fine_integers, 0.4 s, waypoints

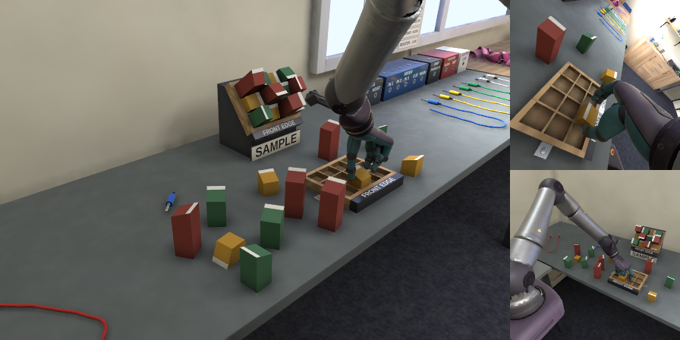R 555 -134 61, 0 0 -100, -1 -100 0, 56, tips 15 12 124, 24 82 125, 7 83 125, -10 41 58, -22 40 53. Base. Camera 96 614 502, 65 -60 -46, -67 -74 0
55541,-13360,6056,31401,-79,5,5578,1533,1165,12424,2396,8197,12508,659,8288,12480,-978,4096,5813,-2169,3975,5281,0,0,0

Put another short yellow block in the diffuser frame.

54451,-20488,10056,31378,-143,7,5828,1541,996,12418,2393,8305,12505,656,8397,12468,-975,4034,6340,-2104,3890,5905,-1,0,5
